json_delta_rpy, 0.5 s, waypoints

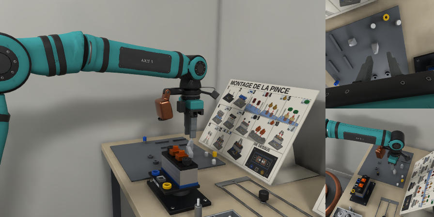R 770 49 101, 0 0 -100, -25 -97 0, 34. Camera 221 -653 364, 52 83 -19, 85 -53 -1

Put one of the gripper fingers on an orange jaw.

{"arm": {"position": {"x": 9.6, "y": 11.9, "z": -23.7}, "rotation": {"roll": 0.1, "pitch": -0.1, "yaw": 2.3}}}
